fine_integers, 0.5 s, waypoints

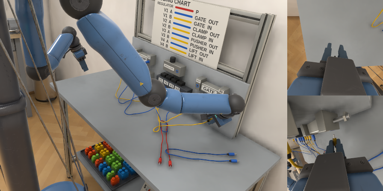R 615 -371 99, 34 55 -76, 0 -81 -59, 11. L 386 380 128, 34 -7 -94, -19 -98 0, 25. Base. Camera -245 -858 702, 59 65 -48, 77 -64 8
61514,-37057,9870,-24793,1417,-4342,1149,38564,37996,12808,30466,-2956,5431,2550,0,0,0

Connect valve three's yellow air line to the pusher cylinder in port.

62168,-36980,10023,-24808,1415,-4343,42,38555,38037,12801,30464,-2955,5432,2550,-5,1,-1
